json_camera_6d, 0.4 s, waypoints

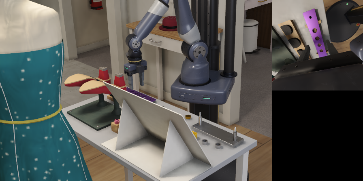R 2 -27 2073, 6 92 39, 76 -30 57, 57. Camera 1663, -6 -92 -40
{"arm": {"position": [0.002, -0.027, 2.073], "rotation": [-0.644, -0.267, 0.717, 0.763, -0.296, 0.575], "gripper": 0.057}}

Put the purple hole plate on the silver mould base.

{"arm": {"position": [0.011, 0.017, 2.088], "rotation": [-0.643, -0.271, 0.717, 0.764, -0.294, 0.574], "gripper": 0.057}}
